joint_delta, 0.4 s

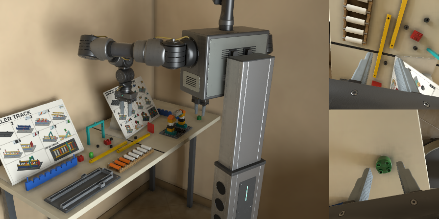R joints 76 25 -124 65 -48 4 30, 563 -301 45, 0 0 -100, -96 -28 0, 46. L joints 93 43 -116 116 -68 -9 94, 441 300 208, 0 0 -100, 92 39 0, 41. Torso joints 901. Base. Camera -1031 998 855, 79 -50 -36, -53 -85 2

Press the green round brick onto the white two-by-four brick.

R471481497449517511483500 B500500500
